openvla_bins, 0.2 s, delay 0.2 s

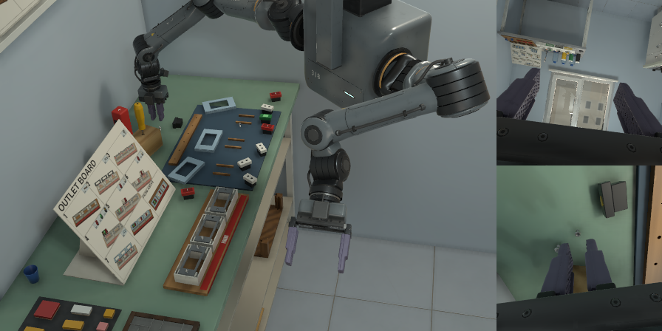R -329 -179 2417, 7 78 62, 97 10 -24, 20. L 133 193 1329, -19 92 -34, 96 11 -24, 94. Base. Camera 1403, -7 -78 -62

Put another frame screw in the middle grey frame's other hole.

128 128 128 127 127 126 54 128 128 128 128 128 128 255 128 128 128
